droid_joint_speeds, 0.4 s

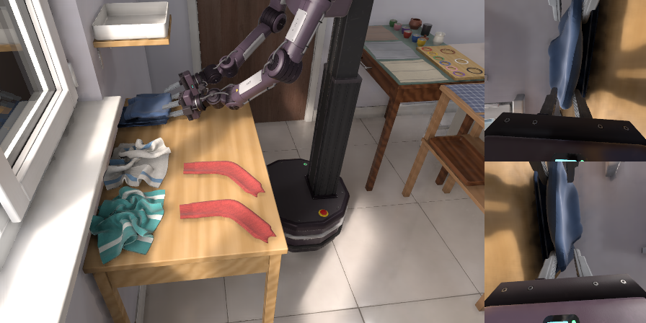R joints 11 5 -39 57 22 3 -66, 615 -60 815, 93 18 -31, 31 1 95, 31. L joints 25 15 -76 54 39 -11 -35, 612 75 814, 94 -16 -31, -31 0 -95, 29. Torso joints 849. Base. Camera 447 1342 1577, -8 -77 -64, -99 10 0

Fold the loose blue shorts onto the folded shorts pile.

[-0.23, 0.16, -0.01, 0.43, -0.01, -0.28, -0.03, 0.71, -0.12, 0.24, 0.00, 0.46, -0.04, -0.23, -0.08, 0.70, 0.000, 0.000, 0.000, 0.000]
